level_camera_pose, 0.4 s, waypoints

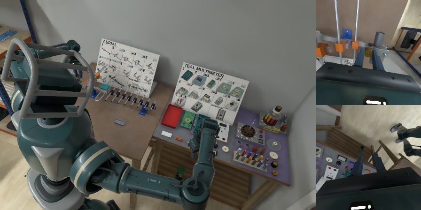R 280 874 561, 0 100 0, -91 0 -41, 32. L -407 924 1127, 0 100 0, -93 0 37, 23. Base. Camera 1056, 8 71 70, 99 -11 0
R570718390500600500409500459032 L398731532500600500407500537023 B500500500

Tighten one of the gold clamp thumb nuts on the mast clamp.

R570718390500600500409500458032 L398731532500600500404500526038
